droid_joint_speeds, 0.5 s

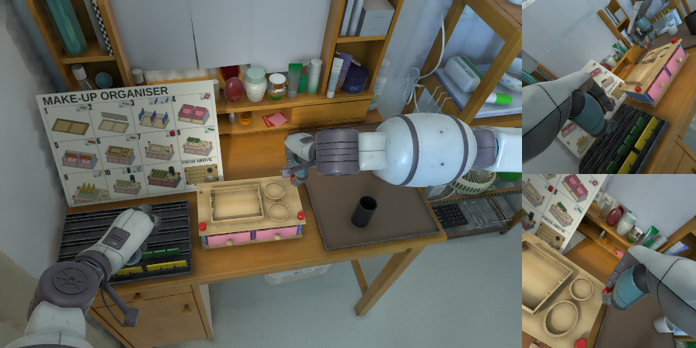R joints 67 14 -79 91 18 -86 82, 698 121 869, 3 0 -100, 99 -15 3, 4, tips 21 40 153, 24 73 155, 9 56 79. L joints 21 72 -28 91 128 -26 -79, 647 506 891, 40 -13 -91, -66 65 -38, 20, tips 21 -38 153, 29 -78 155, 5 -78 154. Torso joints 545. Base. Camera 223 443 1605, 55 -26 -79, -39 -92 4

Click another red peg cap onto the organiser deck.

[-0.01, -0.01, -0.03, 0.00, -0.07, 0.01, 0.03, 1.00, 0.000, 0.000, 0.000, 0.000, 0.000, 0.000, 0.000, 0.000, 0.000, 0.00, 0.00, 0.00, 0.00, 0.00, 0.00, 0.00, 0.83, 0.000, 0.000, 0.000, 0.000, 0.000, 0.000, 0.000, 0.000, 0.000, 0.000, 0.000, 0.000, 0.000]
